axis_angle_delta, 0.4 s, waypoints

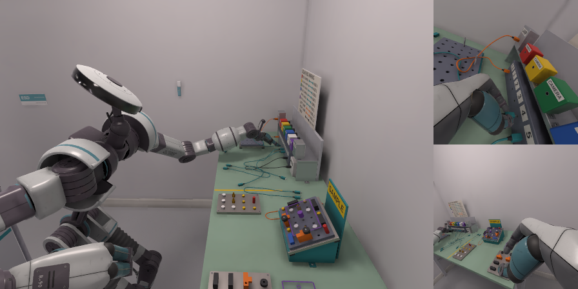R 397 -534 407, -6 70 -71, 97 21 13, 13, tips 22 34 153, 23 81 155, 8 54 93. L 803 838 59, 83 -7 -56, 12 -95 29, 0, tips 24 -43 153, 24 -73 154, 9 -55 79. Base. Camera 653 -847 786, -15 91 -40, 99 14 -4

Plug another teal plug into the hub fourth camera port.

right position: 0.0 0.0 0.0; gripper: 1.3; thumb: 0.0 0.0 0.0; index: 0.0 0.0 0.0; middle: 0.0 0.0 0.0
left position: 0.4 0.0 -0.5; gripper: 0.0; thumb: 0.0 -0.4 -0.1; index: 0.1 0.4 -0.1; middle: 0.0 0.0 0.0
base: 0.0 0.0 0.0
